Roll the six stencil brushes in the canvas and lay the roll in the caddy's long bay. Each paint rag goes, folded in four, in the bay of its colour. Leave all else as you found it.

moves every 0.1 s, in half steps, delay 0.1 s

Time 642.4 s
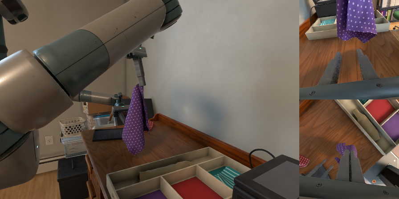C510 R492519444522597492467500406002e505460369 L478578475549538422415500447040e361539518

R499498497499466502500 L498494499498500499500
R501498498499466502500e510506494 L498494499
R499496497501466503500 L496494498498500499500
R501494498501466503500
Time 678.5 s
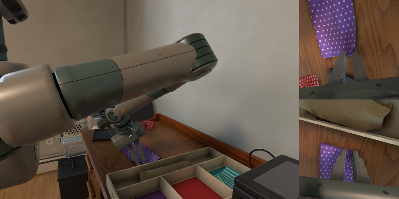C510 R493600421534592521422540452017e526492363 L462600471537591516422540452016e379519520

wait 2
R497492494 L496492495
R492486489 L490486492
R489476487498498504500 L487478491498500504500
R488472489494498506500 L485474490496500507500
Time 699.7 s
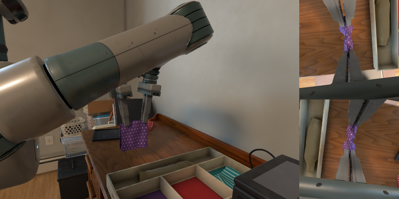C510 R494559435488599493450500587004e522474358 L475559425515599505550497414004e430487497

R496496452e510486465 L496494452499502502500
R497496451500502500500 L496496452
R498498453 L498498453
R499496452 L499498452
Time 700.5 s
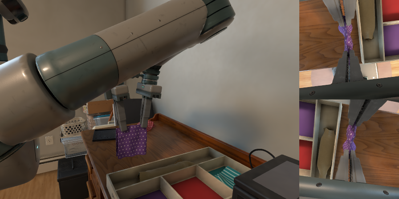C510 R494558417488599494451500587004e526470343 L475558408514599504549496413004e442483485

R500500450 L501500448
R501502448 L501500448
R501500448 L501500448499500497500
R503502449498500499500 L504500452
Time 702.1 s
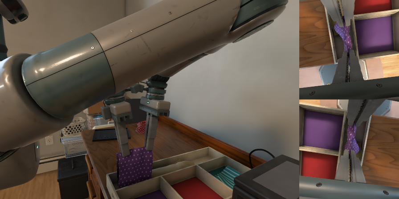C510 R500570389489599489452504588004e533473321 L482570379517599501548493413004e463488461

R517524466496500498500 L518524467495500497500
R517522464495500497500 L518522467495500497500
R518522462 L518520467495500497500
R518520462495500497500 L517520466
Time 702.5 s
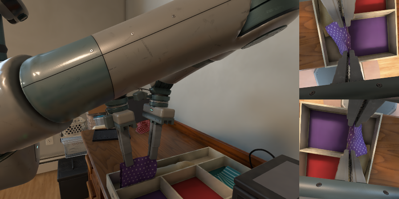C510 R504574382490599487452507588004e535476316 L486574373518598498548489413004e467492456

R517520464 L517520464495500497500
R516520463497500496500 L517520464
R517520464 L517520466495500497500e513516475
R516518467 L516520467
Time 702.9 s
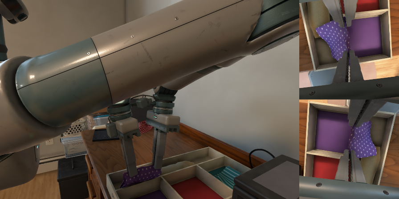C510 R507578376492599486452509587004e535478312 L489578367519598496548487413004e469495453

R514518471498500499500 L514518471496500495500
R510514478 L510514478
R506508485 L506510485
R502502492498500499500 L502504492
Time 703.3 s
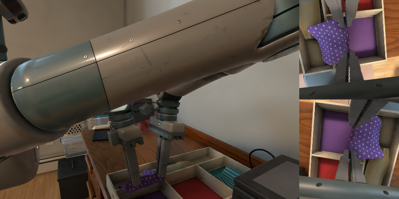C510 R510581371492599485452509587004e536481307 L492581362521598494548485413004e471497448

R499500497
hold
hold
hold
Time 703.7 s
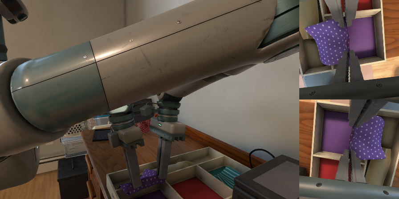C510 R510581371492598484452510587004e537481307 L492582361521598494548485413004e472498447

hold
R496498503e498496508 L496498503
R495498504 L495498504
hold
hold
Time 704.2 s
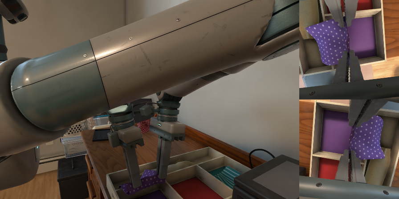C510 R510581371492598484452510587004e536480307 L492582362521598494548485413004e472498448

hold
R500502496 L500502496
R503506490498500499500 L503504490498500499500
R507510483 L507508483
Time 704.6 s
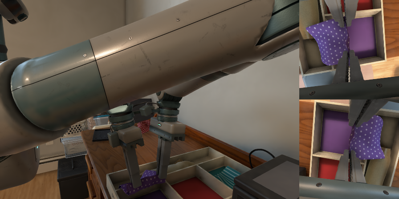C510 R510582371492598484453510587004e536480307 L492582361521598494548485413004e472498448

R509512480496500498500 L510512478496500498500
R510516474 L513514473
R512518470496500498500 L515516469496500498500
R516518467 L514518467496500498500
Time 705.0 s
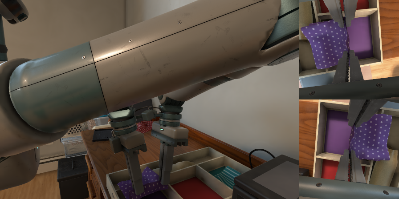C510 R513585366493598483453512587004e537483303 L495585357521597493548483414004e474501443

R515518469496500498500 L514520467495500497500
R515518469e506526472 L515520469
R515518472e510538462 L515518472
R516518470e507538463 L514518471
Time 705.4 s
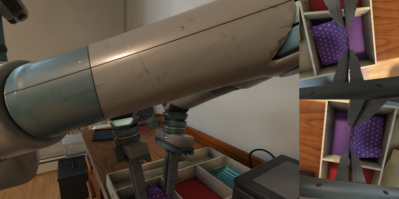C510 R516588361493598481453513587004e537485300 L498588351522597491548481414004e475504440

R516518467e503530461 L515516469
R513520468 L515518469
R511522472 L514520471
R509522475 L512522474
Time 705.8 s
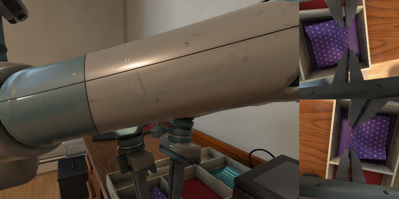C510 R519592355493598481453513587004e538491293 L501592346522597491548481414004e477507434

R509520480e503530474 L510520478
R507516483e504534477 L507516483
R504512489e503532481 L502512488
R501506494
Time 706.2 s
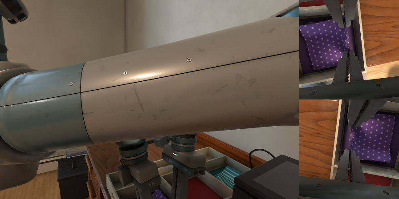C510 R521596351493598481453513587004e539497287 L503596341522597491548481414004e478511429

hold
hold
hold
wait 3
R499498502501500498514 L499498502500500500514
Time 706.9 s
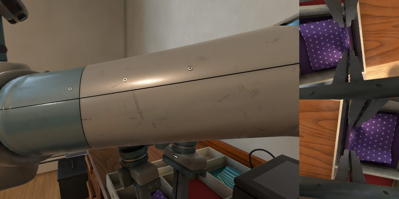C510 R521596351493598481453514587004e539498287 L503596341522597491548481414004e478511429

R499498502501500498513 L499498502500500500513
hold
hold
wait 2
R497492501 L498492499
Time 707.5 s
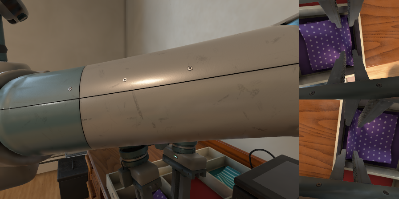C510 R521596351494598482453513587017e539498286 L503596341522597491548481414017e478511429

R497484501 L498484499
R497472501 L498474499
R497462501 L498464499
R496454503 L497456501501502498500
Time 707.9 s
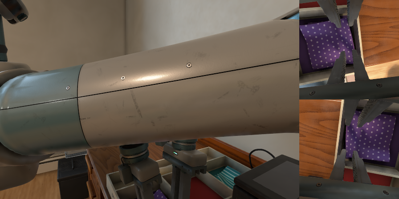C510 R521593351494598482453513587017e538497286 L503593341522597491548481414017e478510429

R495450504 L496452503e496466500
R493448505 L494448506
R492448507 L493448508
R491448509 L492450511502500501500
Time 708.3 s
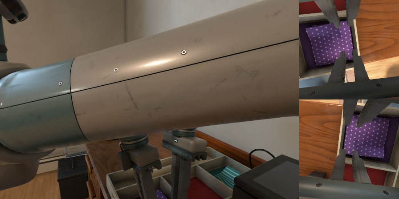C510 R521583352494598482453513587017e536491284 L503583342523597491547481414017e477502430

R492450511501500503500 L491452513
R489452517504500502500 L489454517504500502500
R488456518504500502500e493476508 L484456521505500503500
R485462524504500502500 L482460524505500503500
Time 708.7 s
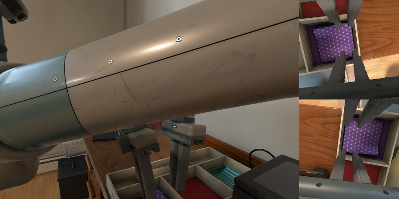C510 R519575354493598483453511587017e535487285 L501575345522597493547483413017e475497432

R486466526504500502500 L482466524505498503500
R488474523504500502500 L486474522
R489480517504500502500 L489480517504500502500
hold
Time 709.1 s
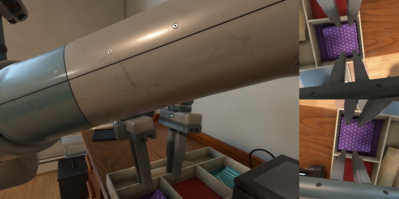C510 R517570358492599485453509588017e535484287 L499570349520598495548486413017e474493435

L495494504
hold
hold
R500486512504496502509 L491496516500498500513
R502476522510492503500 L482490533502498501500
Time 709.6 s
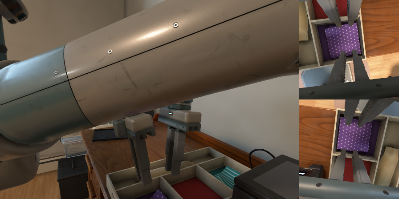C510 R517569359492599486452508587020e535484287 L498569349520598496547487413019e474492436

R503468531514486503500 L473484558504496502500
R501470535518480505500 L467480577505496503500
R499474536520472504500 L461480595507496504500e469476574
R496482537520466504500 L460480606509494505500
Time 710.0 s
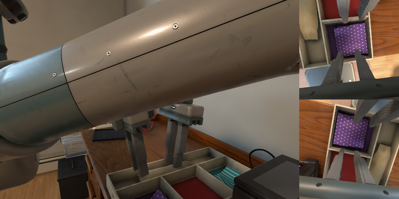C510 R518564363490599493445501584026e534484286 L495567358519598498549489414030e471490443

R494486536520464502500 L460486610508494507500
R493488533520464502500 L462490611506494506500
R493490530520464502500e502512492 L465496613504494505500
R491490529520462502500 L472498614
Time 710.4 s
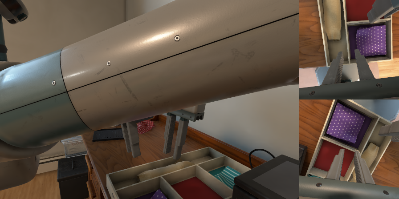C510 R517562370488599504426488567026e535486284 L487564381516599503553494415030e461487463

R490492526520462502500 L475502616503494504500
R490494526520464502500 L479504618
R492496527520464502500 L485506619503494504500
R491496529520464502500 L490506618503494504500
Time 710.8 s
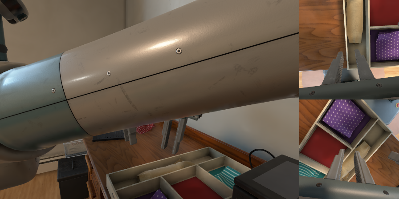C510 R516560375485598513413481546026e535490282 L483565402515599504555495417030e449489482

R490498531522466501500 L494506620
R492500532528468499500 L497506622501496503500
R491500534530472498500 L499506623501494503500
R491498534532472499500 L502506622e418520562
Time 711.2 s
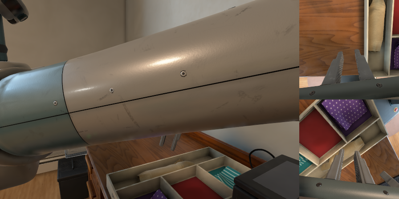C510 R515560381481595524406475522026e536495280 L483566424512599505558497419030e433494497

R488498534532474499500 L502508622504494502500e418516558
R488498534532474499500 L501510624
R488500534533474498500 L500510621502494501500
R490500535533474498500 L497510617501494503500
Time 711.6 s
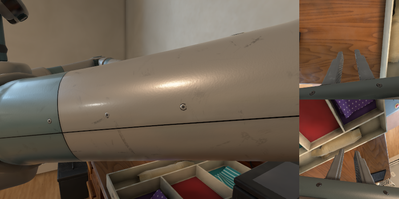C510 R513560388476589539404474501026e536502276 L483568447511599506560498420030e418498507

R490498535532474499500e501534485 L497512617501494503500
R487498536532474499500 L498514620501494503500
R487498536534474500500 L501518624500494500500
R486500538535474499500 L502522625500492500500
